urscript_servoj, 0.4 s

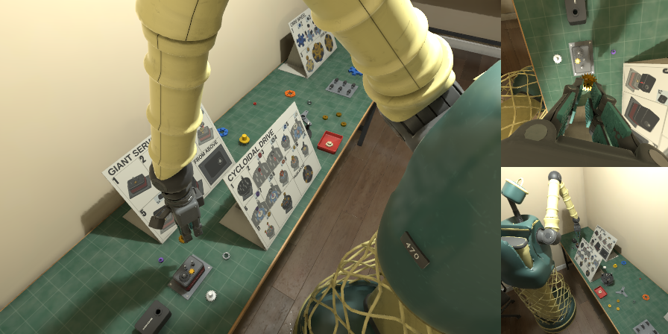R joints 138 -5 -11 127 39 -16 121, 574 -282 202, 0 0 -100, 28 -96 0, 16. Torso joints 734. Base. Camera 536 140 880, -19 -64 -74, -96 30 -1
servoj([2.4160, -0.0802, -0.1840, 2.2093, 0.6798, -0.2872, 2.1094])
rq_move(219)
set_torso([0.734])
set_base([0.000, 0.000, 0.0000])

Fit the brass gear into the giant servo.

servoj([2.2923, -0.0243, -0.1179, 2.1756, 0.7178, -0.1591, 2.0827])
rq_move(255)
set_base([0.000, 0.000, 0.0005])
